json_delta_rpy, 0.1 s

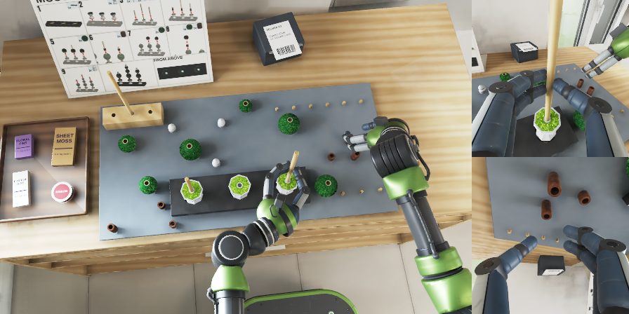R 598 -155 105, 44 24 -86, -47 88 0, 34, tips 0 -26 145, 12 25 147, -12 25 147. L 495 44 178, 89 -41 -20, -42 -91 -1, 5, tips 0 11 145, 12 -11 146, -12 -11 147. Camera 230 193 1082, 33 -3 -94, -11 -99 -1

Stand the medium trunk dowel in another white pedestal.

{"right": {"grip": 0.28}, "left": {"position": {"x": 0.0, "y": 0.0, "z": -2.4}, "grip": 0.00}}
